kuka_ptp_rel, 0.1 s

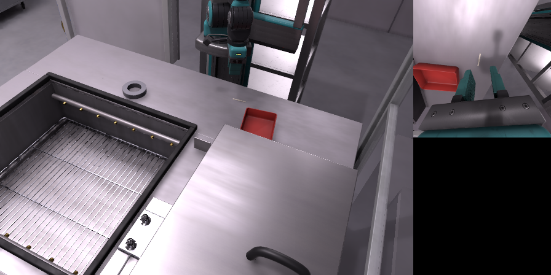R joints -33 6 131 1 43 94, 492 65 1156, 0 -1 -100, -88 -47 0, 32. Torso joints 805. Camera 1456 380 1852, -64 -27 -72, -42 90 4

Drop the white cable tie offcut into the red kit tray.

PTP_REL {A1 -1.18, A2 2.82, A3 0.27, A4 -0.29, A5 -2.97, A6 5.45}
